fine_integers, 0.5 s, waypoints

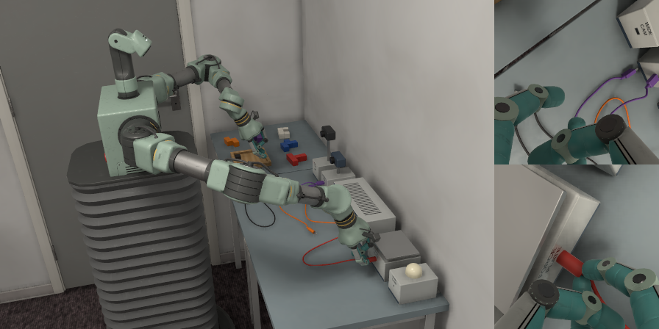R 643 -439 53, 43 -2 -90, -90 3 -43, 21, tips 0 28 102, 8 10 146, -9 11 147. L 478 176 139, 47 -2 -88, 88 -5 47, 32, tips 0 -29 103, 18 -10 146, -19 -10 146. Base. Camera 124 -1620 1033, 14 88 -46, 98 -19 -7
64267,-43929,5252,-19406,20166,-4575,2073,0,2828,10250,791,1001,14595,-872,1103,14658,47844,17565,13902,19966,18932,4785,3153,0,-2887,10268,1838,-1041,14646,-1857,-1045,14625,0,0,0

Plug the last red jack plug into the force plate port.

63249,-43931,4783,-19340,20029,-4734,56,0,2819,10257,-185,96,13994,241,-43,13916,47956,17543,13854,19971,18941,4772,3186,0,-2877,10274,1824,-1044,14650,-1856,-1055,14619,29,-3,9
